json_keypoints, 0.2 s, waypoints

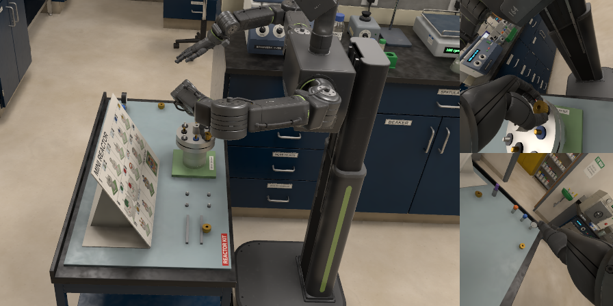R 407 -371 208, 0 -1 -100, 100 1 0, 24, tips 46 87 62, 23 120 82, 4 126 89, -15 122 82, -33 103 72. L 376 37 168, 0 0 -100, 71 70 0, 19, tips 14 -21 104, 20 -54 106, 5 -52 105, -8 -36 47, -18 -35 43. Base. Camera 451 1534 1146, -8 -82 -57, -100 4 8
{"right": {"points": [406.8, -370.3, 328.3, 385.3, -371.2, 208.3, 428.9, -371.0, 208.4], "thumb": [46.1, 87.2, 62.1], "index": [22.7, 120.4, 81.5], "middle": [3.5, 126.3, 89.0], "ring": [-14.9, 122.0, 82.0], "little": [-33.2, 103.1, 71.7]}, "left": {"points": [375.7, 37.3, 287.6, 390.1, 51.1, 167.7, 362.4, 23.8, 167.6], "thumb": [13.7, -21.5, 104.0], "index": [19.7, -53.7, 105.6], "middle": [4.9, -52.3, 105.2], "ring": [-8.4, -35.8, 47.1], "little": [-18.3, -35.3, 42.8]}, "base": [0.0, 0.0, 0.000]}

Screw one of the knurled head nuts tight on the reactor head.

{"right": {"points": [407.8, -370.0, 328.4, 385.7, -370.7, 208.5, 429.1, -370.7, 208.4], "thumb": [46.1, 87.1, 62.1], "index": [22.8, 120.4, 81.6], "middle": [3.5, 129.1, 85.2], "ring": [-15.0, 122.0, 82.0], "little": [-33.7, 102.2, 72.0]}, "left": {"points": [377.6, 37.3, 287.3, 392.4, 50.8, 167.3, 361.7, 24.6, 167.3], "thumb": [14.7, -19.5, 104.0], "index": [19.7, -54.7, 105.6], "middle": [5.9, -52.3, 105.2], "ring": [-8.6, -35.3, 46.7], "little": [-17.7, -34.4, 42.7]}, "base": [0.1, 0.0, 0.000]}
